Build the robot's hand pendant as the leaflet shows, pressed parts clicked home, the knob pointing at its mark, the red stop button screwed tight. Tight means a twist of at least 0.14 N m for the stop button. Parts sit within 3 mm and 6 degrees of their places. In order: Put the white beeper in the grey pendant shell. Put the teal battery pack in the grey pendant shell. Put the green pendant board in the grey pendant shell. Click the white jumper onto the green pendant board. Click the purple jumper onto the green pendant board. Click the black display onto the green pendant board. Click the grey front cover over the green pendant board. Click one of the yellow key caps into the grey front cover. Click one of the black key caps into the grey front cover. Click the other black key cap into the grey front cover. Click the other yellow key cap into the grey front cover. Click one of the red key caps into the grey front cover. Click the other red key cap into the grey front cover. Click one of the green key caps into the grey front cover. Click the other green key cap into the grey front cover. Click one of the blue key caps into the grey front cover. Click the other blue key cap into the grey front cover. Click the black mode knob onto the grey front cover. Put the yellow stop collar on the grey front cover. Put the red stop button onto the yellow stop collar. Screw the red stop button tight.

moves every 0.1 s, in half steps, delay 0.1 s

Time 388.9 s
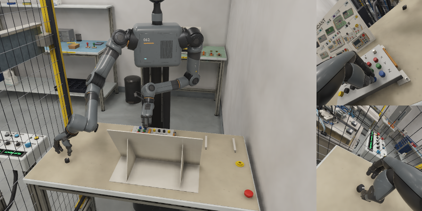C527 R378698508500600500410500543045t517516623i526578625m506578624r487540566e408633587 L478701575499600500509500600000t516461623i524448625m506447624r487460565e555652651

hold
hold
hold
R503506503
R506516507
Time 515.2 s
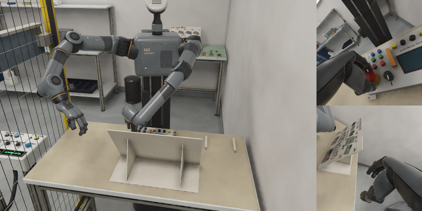C527 R408649486500600500580500440051t516513624i527581625m506581625r487540566e386575580 L464700553500600501512501401030t517477624i526431625m506430625r486457556e529609563

Lt500501500i500499500m500499500
L499500497t500501500m500499500
Lt500502500i500499500m500498500
L499500497500500500500t500503500i500498500m500498500
Lt500506500i501494500m500495500r500501502
Lt500508500i501490499m500490499r500501505
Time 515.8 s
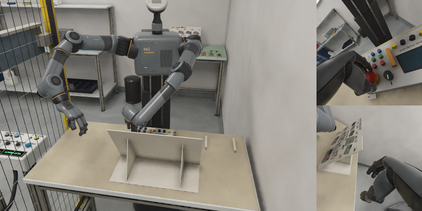C527 R408649486500600500580500440051t516513624i527581625m506581625r487540566e386574580 L464700553500600501512501401036t517479624i526427626m506427625r486457556e529610563

Li501492499m500492500r500501505
Lt500503500i500497500m500498500r500501506
L499500502500498500500i500501500r500501505
L499498502500492500500r500501504
L499496502500484500500e523506493
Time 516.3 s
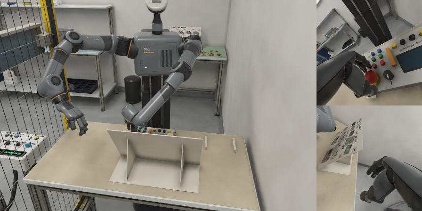C527 R408649486500600500580500440051t516513624i527581625m506581625r487540566e386574580 L463700553500600501513501401051t517487624i527419625m506419625r487460564e529610563

L502496501500474500500r500500501
L501496503500466500500r500500501
L500494500500462500500
L500494500502462501500
L500496500502462501500
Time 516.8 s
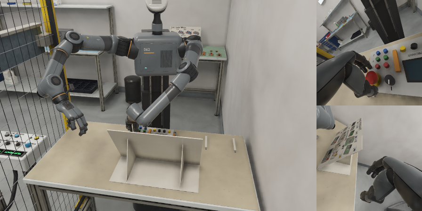C527 R408649486500600500580500440051t516513624i527581625m506581625r487540566e386575580 L463699553501600500537500407050t517487624i527420625m506420625r487460567e537610561

L500500500500462500500
L499502502500462500500
L501500503499464502500
L501500503499462502500
L502500501500462500500
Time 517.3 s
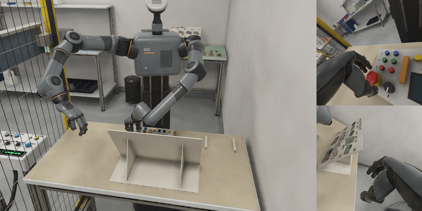C527 R408649486500600500580500440051t516513624i527581625m506581625r487540566e386575580 L463699553500600501567500426050t517487624i527420625m506420625r487460567e548608559

L500500500502464501500
L500500500500464500500
L500502500500462500500
L500500500500462500500
L502498501500462500500
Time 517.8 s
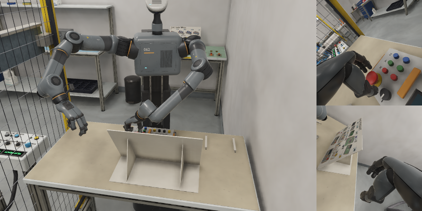C527 R408649486500600500580500440051t516513624i527581625m506581625r487540566e386575580 L462699552500600501589500455050t517487624i527420625m506420625r487460567e555605558

L502498501499464502500
L500500500499464502500
L500500500500462500500
L499500502500462500500
L499500502500464500500
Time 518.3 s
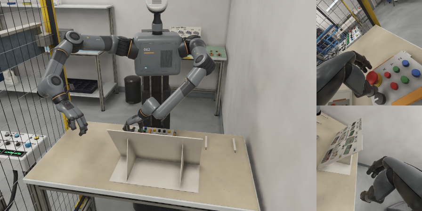C527 R408649486500600500580500440051t516513624i527581625m506581625r487540566e386575580 L463699552499600501599501489050t517487624i527420625m506420625r487460567e557598557

L499500502500464500500
L501500503500462500500
L501500503500462500500
L499500502500464500500
L499500502500464500500e456466507
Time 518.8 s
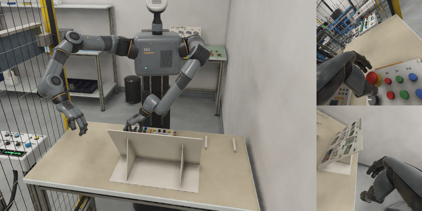C527 R408649486500600500580500440051t516513624i527581625m506581625r487540566e386575580 L463699552499600501597501524050t517487624i527420625m506420625r487460567e548585557

L499500502498462499500e466478507
L500500500498462499500e476490505
L500500500500462500500e486498503
L500498500500464500500e496508500
L500502504501464498500e503520497
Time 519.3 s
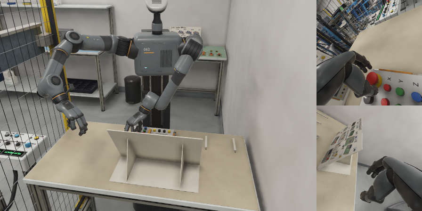C527 R408649486500600500580500440051t516513624i527581625m506581625r487540566e386574580 L462699551498600501582501557050t517487624i527420625m506420625r487460567e540580558

L499500502498462499500e513530495
L499500502498462499500e518540495
L501500503500464500500e522546494
L499498502500464500500e523552497
L500500500498462499500e520562500
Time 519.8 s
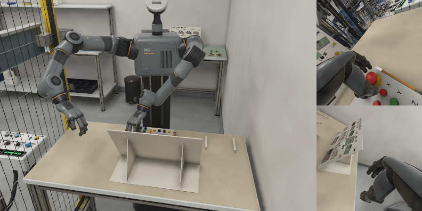C527 R408649486500600500580500440051t516513624i527581625m506581625r487540566e386575580 L463699552499600501558500582050t517487624i527420625m506420625r487460567e544589557

L500502500498462499500
L500502500500464500500
L497502501500462500500
L497502501498462499500
L497504501498464499500
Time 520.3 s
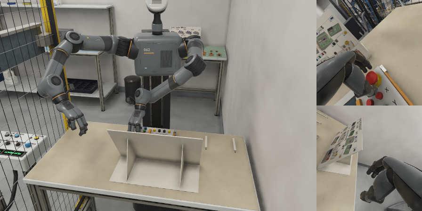C527 R408649486500600500580500440051t516513624i527581625m506581625r487540566e386575580 L463699552499600501525500597050t517487624i527420625m506420625r487460567e544601558

L500504500500470500500
L501504498500478500500
hold
hold
hold
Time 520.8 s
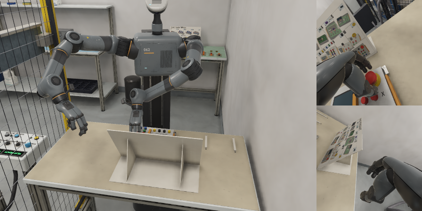C527 R408649486500600500580500440051t516513624i527581625m506581625r487540566e386575580 L463700551499600500502500600050t517487624i527420625m506420625r487460567e541606559

Lt500495500i500505500m500505500
hold
Li499505500m500505500
Lt500496500i499506500m500505500
Lt500496500i499506500m500505500
Lt500496500i499506500m500505500
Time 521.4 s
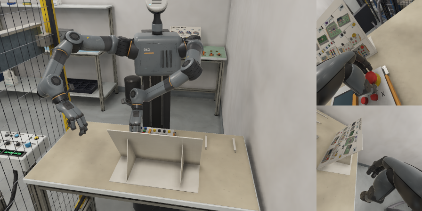C527 R408649486500600500580500440051t516513624i527581625m506581625r487540566e386575580 L463700551499600500502500600039t517482624i526426625m506426625r487460567e541606559

Lt500495500i499506500m500505500
Lt500499500i500502500m500501500
Lt501495499i500503499m500502499r500500499
Lt501490497i500505498m500504498r500500497
Lt501487497i500506498m500506498
Lr500500497
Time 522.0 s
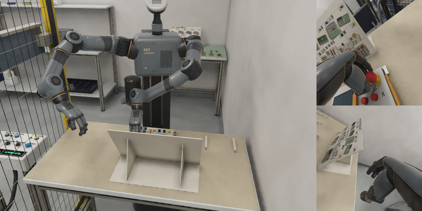C527 R408649486500600500580500440051t516513624i527581625m506581625r487540566e386575580 L463700551499600500502500600030t517478623i525431625m506430625r487460565e541606559

Lt501488498i499507499m500506498r500500497
Lr500500497
Lr500500497
hold
L500500500500504500500r500499497
L500500500500510500500
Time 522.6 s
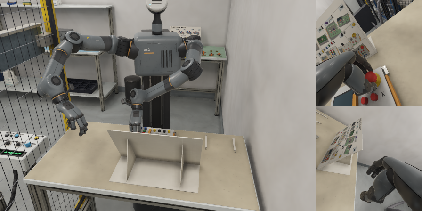C527 R408649486500600500580500440051t516513624i527581625m506581625r487540566e386575580 L463700551499600500502500600030t517478624i525432625m506431624r487460560e541606559

L500500500500520500500
L500500500500532500500r500499499
L502500501500538500500e516474494
L502502501500538500500
L501502503500538500500r500499499e526488496
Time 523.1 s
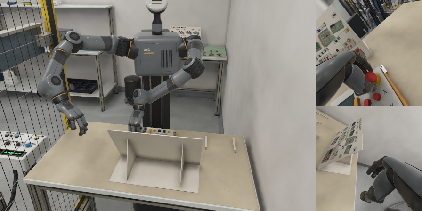C527 R408649486500600500580500440051t516513624i527581625m506581625r487540566e386575580 L463700551499600500524501597030t517478624i525432625m506431624r487458557e544602558

L502500501502538501500e538504497
L504502502502538501500
L504500502500536500500
L502500501500538500500
L502500501500538500500
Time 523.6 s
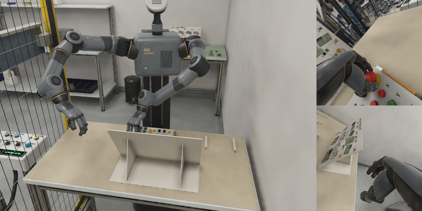C527 R408649486500600500580500440051t516513624i527581625m506581625r487540566e386575580 L463700552499600500556500583030t518477624i525431625m506431624r486457556e551600557

L502500501500538500500t498488497m500505499e512482499
L501500498500538500500
L501500498502538501500
L503500497502538501500e509484500
L503502497500540500500t496488497
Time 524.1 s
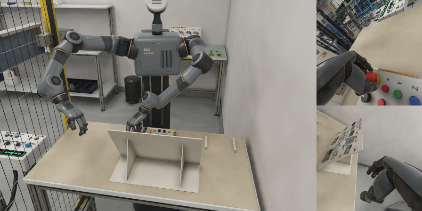C527 R408649486500600500580500440051t516513624i527581625m506581625r487540566e386575580 L463700552499600501581500558030t519478624i525431625m506431625r486457556e555596557

L501502498500540500500
L500502500500538500500
L500502500500538500500
L501502498500538500500
L502502496502540501500t495489498
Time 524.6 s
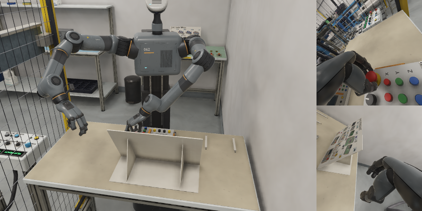C527 R408649486500600500580500440051t516513624i527581625m506581625r487540566e386575580 L463700552499600500596500526029t519477623i526430625m506432624r486457556e555593557

L501502498502540501500
L500502500500538500500
L499502502500538500500t500489498i499510497m500501499
Re499500502 L499502502500540500500e485506500
L500502504500540500500
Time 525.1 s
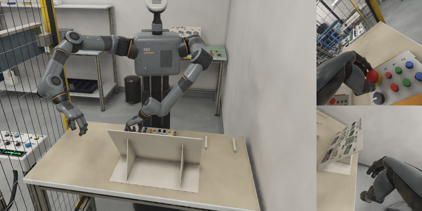C527 R408649486500600500580500440051t516513624i527581625m506581625r487540566e386575580 L462700552499600501600501491028t514476623i526429625m506435624r486457556e552592557

L502502505501538498500
L502500505501538498500
L501500503500540500500
L501500503502540501500
L504500502502538501500
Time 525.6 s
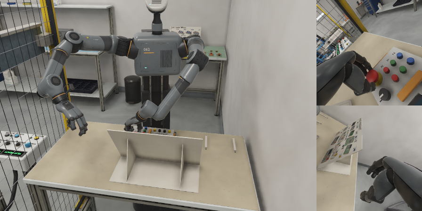C527 R408649486500600500580500440051t516513624i527581625m506581625r487540566e386575580 L462700552500600500590501456028t515476623i526429625m506434623r486457556e547594557

L504502502500538500500
L502502501500538500500t501490498i499511498m500501500
L503502503501540498500e473520506
L503502503501540498500e479528508
L504502502498538499500
